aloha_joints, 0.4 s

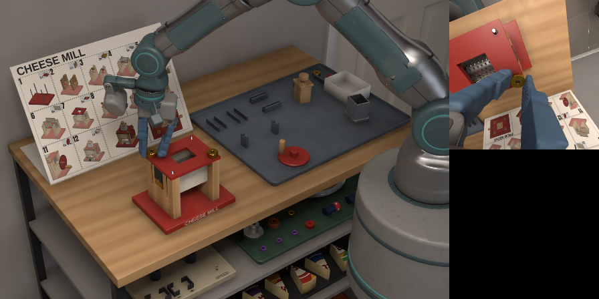R joints -44 41 90 1 43 78, 480 443 154, 6 8 -99, 57 82 10, 24. Torso joints 269. Base. Camera -759 1073 1165, 67 -45 -59, -56 -83 1
[-0.772, 0.708, 1.575, 0.026, 0.756, 1.362, 0.27, 0.269, 0.000, 0.000, 0.000]

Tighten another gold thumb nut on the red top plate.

[-0.778, 0.712, 1.569, 0.000, 0.756, 1.554, 0.00, 0.269, 0.000, 0.000, 0.000]
